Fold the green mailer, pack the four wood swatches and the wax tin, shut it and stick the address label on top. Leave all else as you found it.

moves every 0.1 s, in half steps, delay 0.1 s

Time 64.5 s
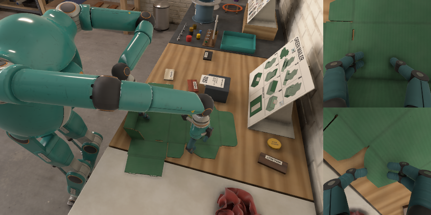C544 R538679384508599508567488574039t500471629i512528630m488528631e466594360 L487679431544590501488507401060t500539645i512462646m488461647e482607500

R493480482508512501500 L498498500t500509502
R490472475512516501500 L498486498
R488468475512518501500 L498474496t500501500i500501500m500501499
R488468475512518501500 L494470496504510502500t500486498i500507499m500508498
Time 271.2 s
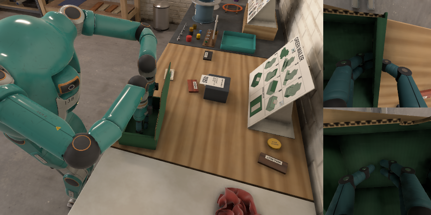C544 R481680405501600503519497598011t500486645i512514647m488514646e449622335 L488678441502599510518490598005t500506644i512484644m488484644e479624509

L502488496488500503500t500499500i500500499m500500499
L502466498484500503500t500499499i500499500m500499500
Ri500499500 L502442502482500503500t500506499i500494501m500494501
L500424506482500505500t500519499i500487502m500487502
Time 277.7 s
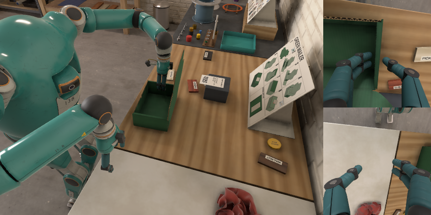C544 R465649350502599514517486597069t500456646i512542647m488542647e405599295 L503669464500600500522500597025t500522645i512480647m488479647e471616531

L500492500t500503500i500497500m500498500
L500474500
L503458508t500508500i500492500m500492500
L507448520t500511500i500489500m500489500e497466512
L511456541t500507500i500493500m500493500e486464527
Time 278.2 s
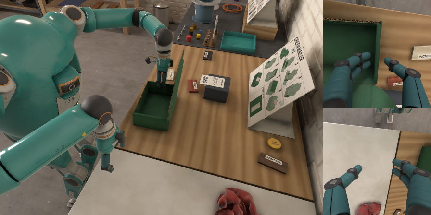C544 R465649350502599514517486597069t500456646i512542647m488542647e405599295 L503664465500600500522500597032t500525645i512476647m488476647e471614532

L514476565500496500500t500511500i500488500m500488500
L514496585500492500500t500505500i500494500m500494500
L514510593500490500500t500512500i500487500m500487500
L512516593500490500500t500505500i500495500m500495500
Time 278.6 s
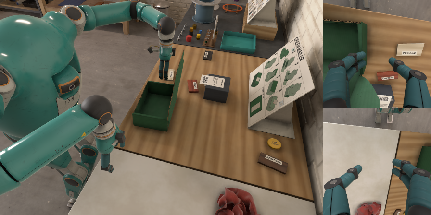C544 R465649350502599514517486597069t500456646i512542647m488542647e405599295 L506658477500600500520500598055t500537646i512464647m488464647e466607540

L510516587500490500500t500512500i500488500m500488500
L514522583500492500500t500505500i500495500m500495500
L519542577t500512500i500488500m500488500
L520558563t500505500i500494500m500494500
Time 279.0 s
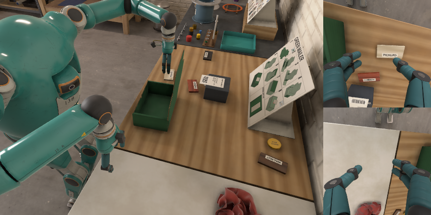C544 R465649350502599514517486597069t500456646i512542647m488542647e405599295 L509662496500600500513500599076t500547646i512454647m488454647e457604550

L513564541t500512500i500488500m500488500
L505560520t500516499i500484499m500484499
L502552506
L500540500
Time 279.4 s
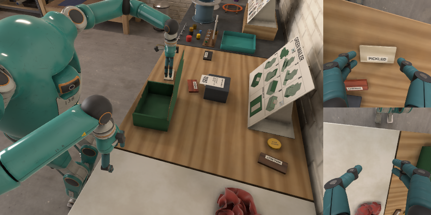C544 R465649350502599514517486597069t500456646i512542647m488542647e405599295 L512675506500600500512500599101t500559646i512442647m488442647e454608552

L500526500t500503500i500497500
L500514500
L500506500
hold
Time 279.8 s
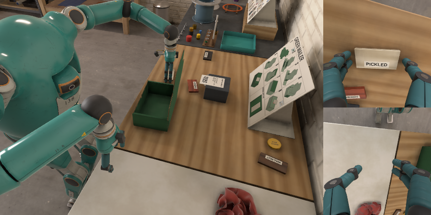C544 R465649350502599514517486597069t500456646i512542647m488542647e405599295 L512681506500600500512500599118t500568645i512433646m488433647e454610552

hold
Lt500493500i500505500m500505500
hold
Li500505500m500505500
Li500505500m500505500
Li500505500m500506500
Lt500498500i500506500m500506500
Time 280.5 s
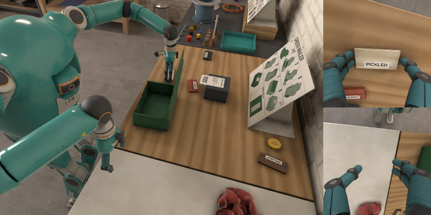C544 R465649350502599514517486597069t500456646i512542647m488542647e405599295 L512681506500600500512500599106t500562645i512439646m488439646e454610552

Lt500497500i500506500m500506500
Lt500496500i500506500m500506500
L500500500i500506500m500506500
Lt500496501i500507501m500502501
Lt500501501i500502501
Lt500494501i500505501m500506501
Lt500487501i500510501m500511501
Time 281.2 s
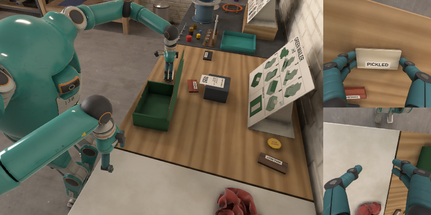C544 R465649350502599514517486597069t500456646i512542647m488542647e405599295 L512681506500600500512500599098t500560646i512445646m488445647e454610552

Lt500481501i500514501m500515501
Lm500515500
Lt500482501i500515500m500516500
Lm500515500
Li500514500
L500496502
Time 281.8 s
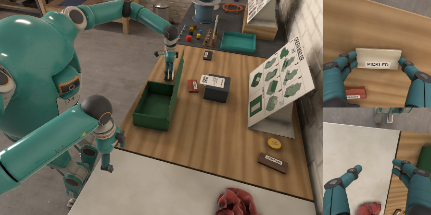C544 R465649350502599514517486597069t500456646i512542647m488542647e405599295 L512681506500600500512500599095t500559646i512447647m488447647e454610552

L500490502
L500476500
L500464498
L499448492e502472500
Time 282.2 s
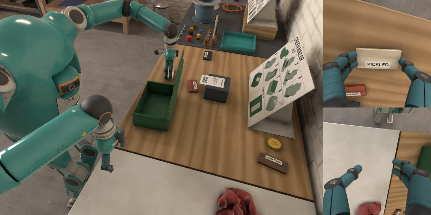C544 R465649350502599514517486597069t500456646i512542647m488542647e405599295 L512677506500600500512500599095t500559646i512447647m488447647e454609552

L495432480
L492432465
R500502500 L489446451500504500500
L486458435500506502500
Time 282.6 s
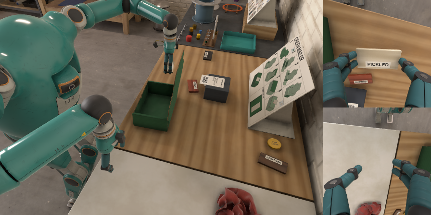C544 R465649350502599514517486597069t500456646i512542647m488542647e405599295 L511664501500600500513500599095t500559646i512447647m488447647e455604552

L483470421500506502500
L482478409500508500500
L480482402500508500500
L478488402500508500500
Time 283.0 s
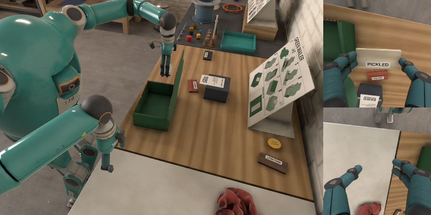C544 R465649350502599514517486597069t500456646i512542647m488542647e405599295 L507658483500600500518500598095t500559646i512447647m488447647e462606545

L482496405500508500500
L482502405
L480502406e543512433
L480500406
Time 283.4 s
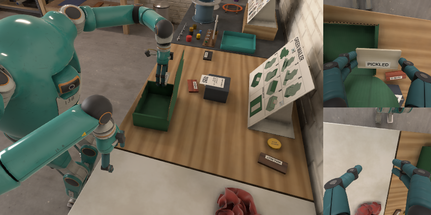C544 R465649350502599514517486597069t500456646i512542647m488542647e405599295 L503657462500600500522500597095t500559646i512447647m488447647e472610532

L480502406
L478506406
L476512408
L478528416
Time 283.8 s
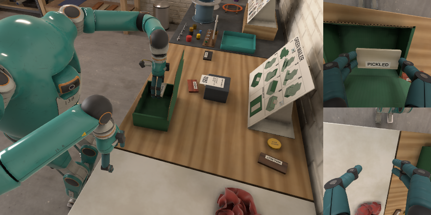C544 R465649350502599514517486597069t500456646i512542647m488542647e405599295 L498658442500600500522500597095t500559646i512447647m488447646e479613516

L483550431
L491566453
L495568478
L498560496
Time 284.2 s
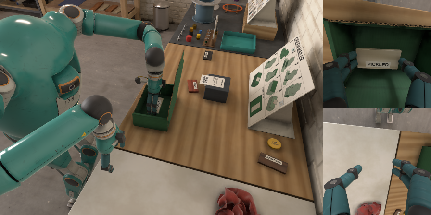C544 R465649350502599514517486597069t500456646i512542647m488542647e405599295 L495669429500600501522499597095t500559646i512447647m488447646e482619503

L500552502
L502538502
L502526502
L502514502
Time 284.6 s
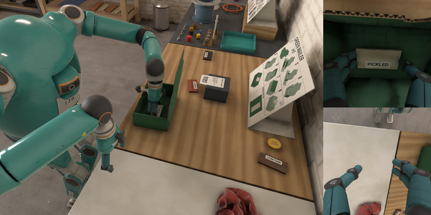C544 R465649350502599514517486597069t500456646i512542647m488542647e405599295 L495679429500600500522500597095t500559646i512447647m488447646e480625503

L500506502
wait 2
L500502502t500491501i500506501m500507501
L500498502t500499500i500500501m500500501
Lt500502500i500498500m500499500
L502494502t500503500i500498500m500498500
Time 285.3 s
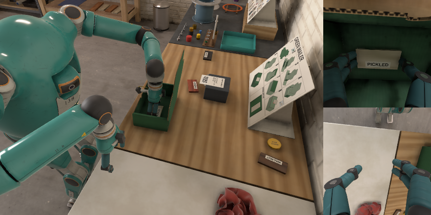C544 R465649350502599514517486597069t500456646i512542647m488542647e405599295 L495680429500600500522500597096t500559646i512446647m488446647e480626503

L504480502t500504500i500497500m500497500
L504464502t500506500i500492500m500491500
L504448506t500504500i500492500
L503434516
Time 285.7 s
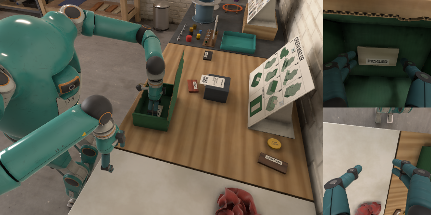C544 R465649350502599514517486597069t500456646i512542647m488542647e405599295 L495676430500600500522500597105t500564646i512442647m488442647e480624503

L503428538t500499500e504454532
L506430561t500499500m500499500
L511450575i500499500
L514474585m500499500
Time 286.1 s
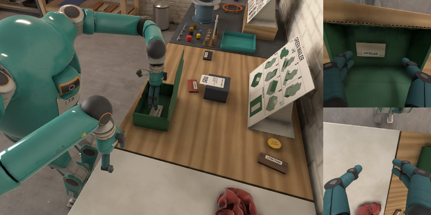C544 R465649350502599514517486597069t500456646i512542647m488542647e405599295 L496661438500600500522500597112t500565646i512437647m488437647e481615510

L520490598
L525492606t500501500i500499500m500499500
L529490608
L533490608
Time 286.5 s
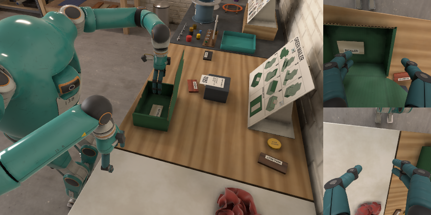C544 R465649350502599514517486597069t500456646i512542647m488542647e405599295 L501657458500600500522500597113t500566645i512436647m488436647e474611528

L537496607502496500500
L541506603502490500500
L535510582500490500500
L528510562500492500500i500499500m500499500
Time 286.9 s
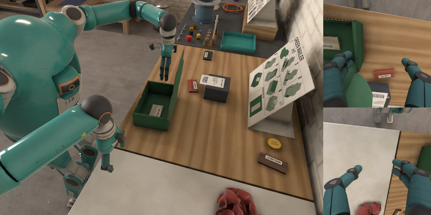C544 R465649350502599514517486597069t500456646i512542647m488542647e405599295 L509656481500600500519500598114t500566645i512435647m488435647e465607541

L527510552500492500500
L531510550502492500500t500501500
L543512551502490500500
L555516544500488500500i500499500m500499500
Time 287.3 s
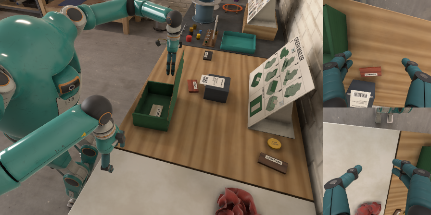C544 R465649350502599514517486597069t500456646i512542647m488542647e405599295 L515658493500600500513500599116t500567645i512434647m488434647e462606545

L571528517500488498500e528514468
L581538487500488498500t500501500
L580546469502490498500
L568548468502492498500
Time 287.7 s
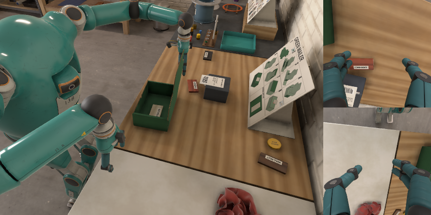C544 R465649350503599514517486597069t500456646i512542647m488542647e405599295 L530664498499600500504501600118t500568645i512433647m488433647e467609539

L540528479
L513510491500498498500
L502500498
hold
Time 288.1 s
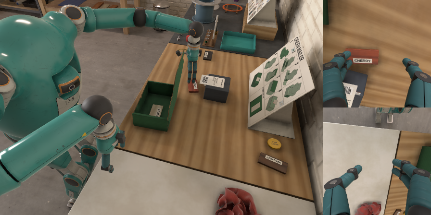C544 R465649350502599514517486597069t500456646i512542647m488542647e405599295 L539670493500600500500500600119t500569645i512433647m488433647e473613529

L500502496
L501504484
L502508470
L505518462
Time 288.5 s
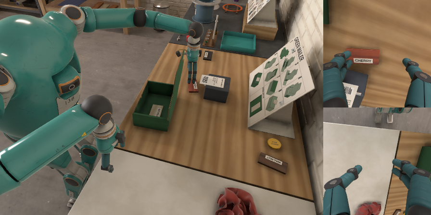C544 R465649350502599514517486597069t500456646i512542647m488542647e405599295 L539671492500600500500500600119t500569645i512433647m488433647e473613528

L507530460
L508536468
L507534480
L503526488
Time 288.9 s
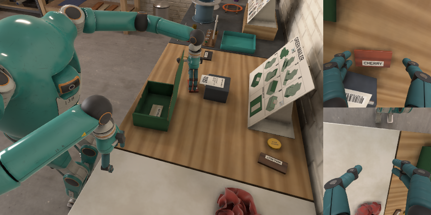C544 R465649350502599514517486597069t500456646i512542647m488542647e405599295 L540676484500600500500500600119t500569645i512433647m488433647e476617522

L501516492
L500508498
hold
L500500500
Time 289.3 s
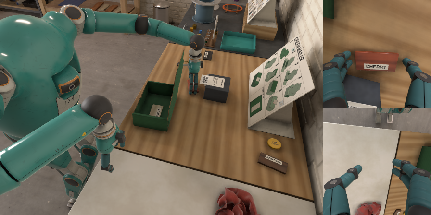C544 R465649350502599514517486597069t500456646i512542647m488542647e405599295 L541680482500600500500500600119t500569645i512433647m488433647e476619521

hold
Lt500495500i500504500m500504500
Lt500494500i500505500m500505500
hold
Lt500497500i500504500m500504500
Li500504500m500504500
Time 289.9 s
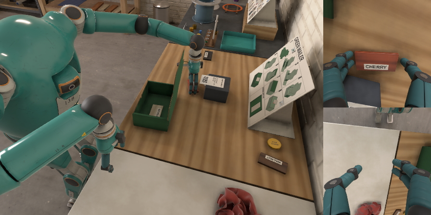C544 R465649350502599514517486597069t500456646i512542647m488542647e405599295 L541680482500600500500500600107t500563645i512438647m488438647e476619521

Lt500498500i500504500m500504500
Lt500497500i500504500m500505500
Lt500497500i500504500m500505500
Lt500497500i500504500m500505500
Lt500497500i500505500m500505500
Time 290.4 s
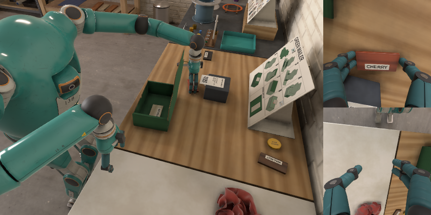C544 R465649350502599514517486597069t500456646i512542647m488542647e405599295 L541680482500600500500500600099t500559645i512444647m488444647e476619521

Lt500502500i500505500m500499500
Lt500497500i500502500m500503500
Lt500489502i500506501m500507501
Lt500482501i500510501m500513501
Lt500482501i500512501
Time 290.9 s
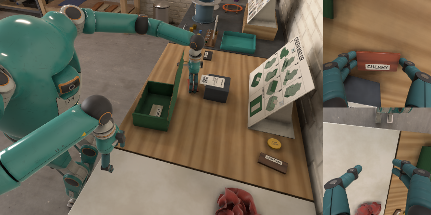C544 R465649350502599514517486597069t500456646i512542647m488542647e405599295 L541680482500600500500500600096t500559646i512446647m488446647e476619521

Lt500481500i500513500m500514500
hold
Li500513500
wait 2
L498494502
L496486506
L495476516
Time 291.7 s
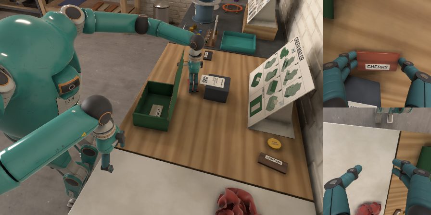C544 R465649350502599514517486597069t500456646i512542647m488542647e405599295 L541680482500600501500499600093t500557645i512447647m488447647e476618521

L494470528t500485500i500513500m500513500
L491462547
L482462561t500484499m500513500
L458456555500504502500t500482498i500512499m500513499e466468564
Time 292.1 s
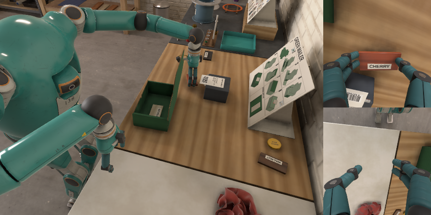C544 R465649350502599514517486597069t500456646i512542647m488542647e405599295 L539673488500600500500500600082t500551646i512452647m488452647e474615526

L435450538500508502500e457462571
L420452527500508500500
L419456519500510500500
L426466495500512502500
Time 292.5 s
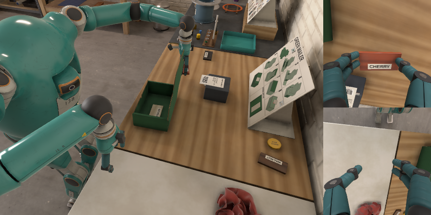C544 R465649350502599514517486597069t500456646i512542647m488542647e405599295 L527664498501600500505500600082t500551646i512452646m488452647e465608541

L438478470500512502500
L451486453500510502500
L461490447500508502500
L470494446498508502500
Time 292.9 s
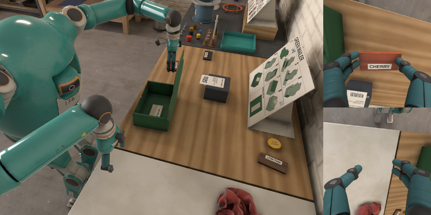C544 R465649350502599514517486597069t500456646i512542647m488542647e405599295 L513658493501600501513499599082t500551645i512452646m488452647e460605547

L473494448498506502500
L475496448500506500500
L478498446500506500500
L480498447500506500500
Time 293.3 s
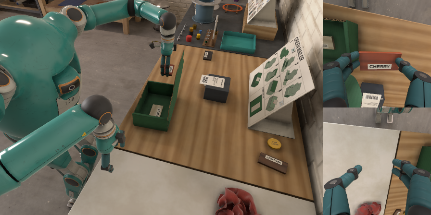C544 R465649350502599514517486597069t500456646i512542647m488542647e405599295 L507657482500600500518500598082t500551645i512452646m488452647e464606543

L480496441500506502500
L477498422500506502500
L474500404e542514437
L477502398
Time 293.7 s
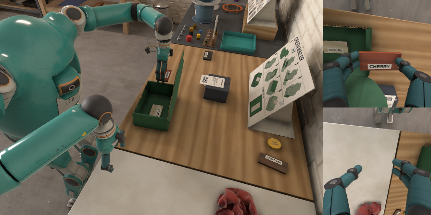C544 R465649350502599514517486597069t500456646i512542647m488542647e406599295 L502656468499600500522500597082t500551645i512452646m488452647e470609535

L481502400
L480506404
L482510409e531500426
L484528413e525496429
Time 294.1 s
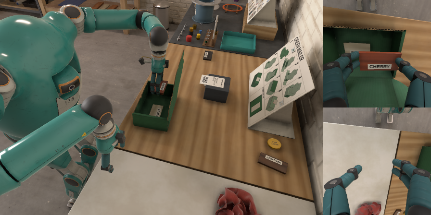C544 R465649350502599514517486597069t500456646i512542647m488542647e405599295 L497657447499600501523500597082t500551645i512452646m488452647e479612518

L486546417e517512431
L492560445
L496564476
L496558494498500498500
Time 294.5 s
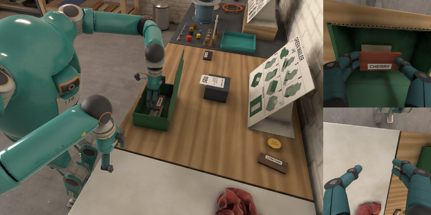C544 R465649350502599514517486597069t500456646i512542647m488542647e405599295 L494666431499600501523499597082t500551645i512452646m488452647e482615504

L498546498
L498534500
L498522502
L498512502
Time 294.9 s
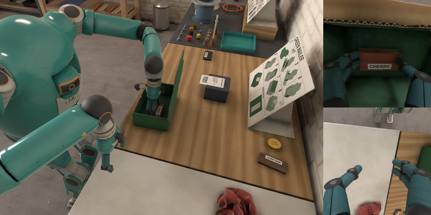C544 R465649350502599514517486597069t500456646i512542647m488542647e405599295 L494676430500600500523500597082t500552645i512452646m488453646e481620503

hold
hold
hold
L500506502t500487500i500509500m500509500
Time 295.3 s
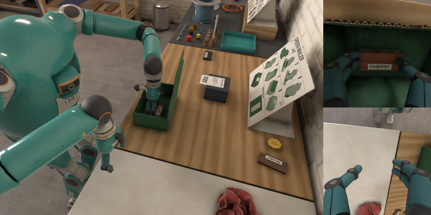C544 R465649350502599514517486597069t500456646i512542647m488542647e405599295 L493676430501600501523498597082t500551645i512453646m488453646e481620503

L500500504t500496500i500503500m500503500
L500496504t500501500i500499500m500499500
L500492504
L500478504t500503500i500497500m500497500
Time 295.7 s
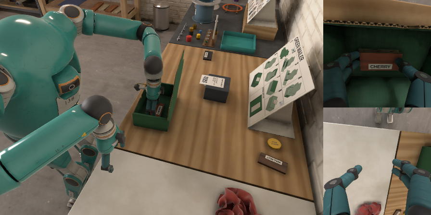C544 R465649350502599514517486597069t500456646i512542647m488542647e405599295 L493676430500600501523499597081t500551645i512452646m488452646e481620503

L502462506
L505448512t500509500i500490500m500490500
L507442522t500503500i500496500m500496500
L511442549t500508500i500490500m500490500
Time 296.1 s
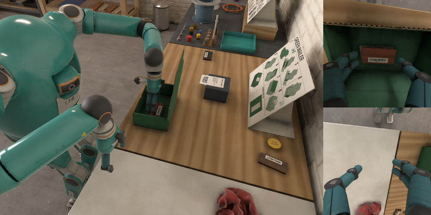C544 R465649350502599514517486597069t500456646i512542647m488542647e405599295 L494667432500600500523500597093t500557645i512447647m488447647e482617505

L515448573t500501500i500498500m500498500
L516464583t500509500i500490500m500490500
L514480585t500501500i500498500m500498500
L518490587t500507500i500493500m500493500
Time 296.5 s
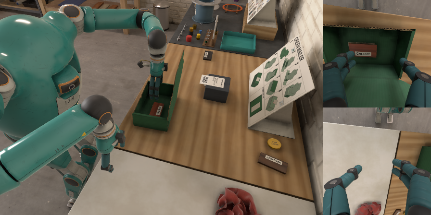C544 R465649350502599514517486597069t500456646i512542647m488542647e405599295 L497658447500600500523500597107t500563645i512439647m488439647e479610517

L522492592502502500500t500501500i500498500m500498500e465476572
L524494594t500504500i500495500m500495500e461474568
L526494590500502500500i500498500m500498500
L525498580t500503501i500498500m500498500
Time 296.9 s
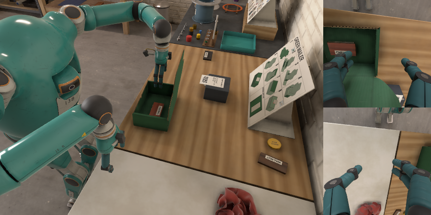C544 R465649350503599514517486597069t500456646i512542647m488542647e405599295 L502656467500600500524500597115t500566645i512435647m488435647e472606533

L520504565t500501500i500499500m500499500
L512502537
L505500512
hold
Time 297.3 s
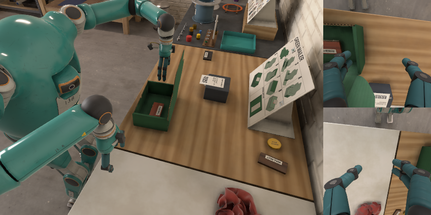C544 R465649350502599514517486597069t500456646i512542647m488542647e405599295 L506656478500600500524500597118t500568645i512433647m488433647e465603541

hold
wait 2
B501502499
B502503497
B502505496
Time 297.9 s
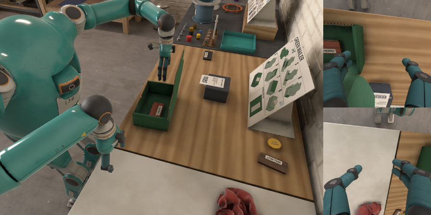C544 R465649350503599514517486597069t500456646i512542647m488542647e405599295 L506656478500600500524500597118t500568645i512433647m488433647e466603541

B503506495
B503507495
B504507494
B504508494
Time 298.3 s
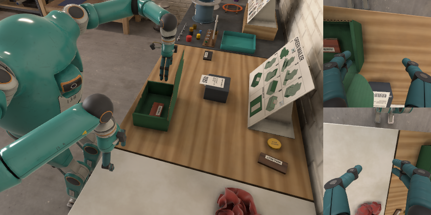C544 R465649352503599514519486597069t500456646i512542647m488542647e405599297 L509656479500600500526500597118t500568645i512433647m488433647e469603542

B505509493
B505509493
B505509492
B504509492
